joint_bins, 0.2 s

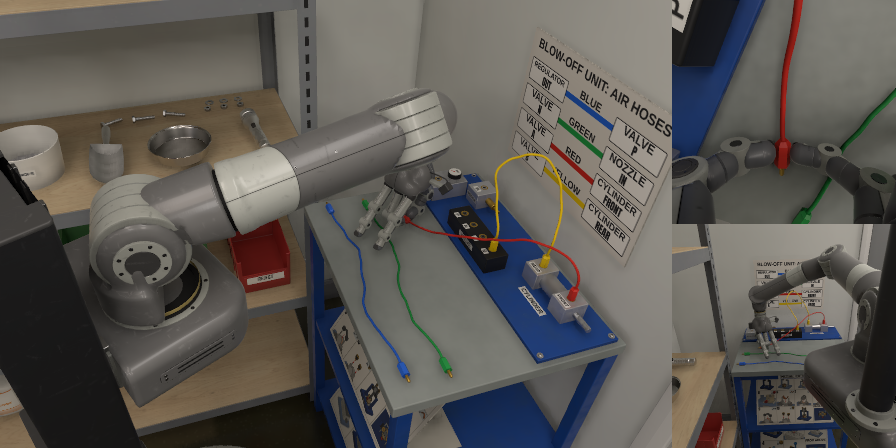R joints 24 77 57 76 137 -76 61, 693 91 4, -5 0 -100, -100 -4 5, 13, tips 0 -20 157, 30 125 157, 0 16 160, -30 124 157. Torso joints 855. Base. Camera -125 -590 870, 51 58 -64, 75 -66 1

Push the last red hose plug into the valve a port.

128 128 128 128 128 128 128 15 128 129 128 128 127 129 128 128 128 128 128 128 128 128 128 128
